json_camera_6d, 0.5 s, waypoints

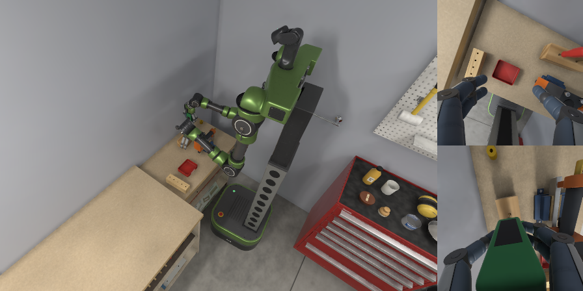R -219 -198 1835, -6 66 74, 82 46 -35, 36, tips 0 -26 144, 12 26 146, -12 28 146. L -215 -23 1573, -25 60 76, 26 -72 65, 76, tips 0 47 146, 12 -46 147, -12 -46 147. Base. Camera 2218, 8 -65 -76
{"right": {"position": [-0.219, -0.198, 1.835], "rotation": [0.570, -0.591, 0.571, 0.820, 0.456, -0.346], "gripper": 0.036, "thumb": [0.000, -0.026, 0.144], "index": [0.012, 0.026, 0.146], "middle": [-0.012, 0.028, 0.146]}, "left": {"position": [-0.215, -0.023, 1.573], "rotation": [-0.935, -0.354, -0.023, 0.256, -0.719, 0.646], "gripper": 0.076, "thumb": [0.000, 0.047, 0.146], "index": [0.012, -0.046, 0.147], "middle": [-0.012, -0.046, 0.147]}, "base": [0.000, 0.000, 0.000]}

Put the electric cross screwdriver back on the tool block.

{"right": {"position": [-0.222, -0.169, 1.868], "rotation": [0.570, -0.585, 0.577, 0.820, 0.455, -0.347], "gripper": 0.022, "thumb": [0.000, -0.001, 0.135], "index": [0.012, 0.005, 0.139], "middle": [-0.012, 0.005, 0.139]}, "left": {"position": [-0.215, -0.023, 1.573], "rotation": [-0.934, -0.357, -0.021, 0.259, -0.716, 0.648], "gripper": 0.076, "thumb": [0.000, 0.047, 0.146], "index": [0.012, -0.046, 0.147], "middle": [-0.012, -0.046, 0.147]}, "base": [0.000, 0.000, 0.000]}
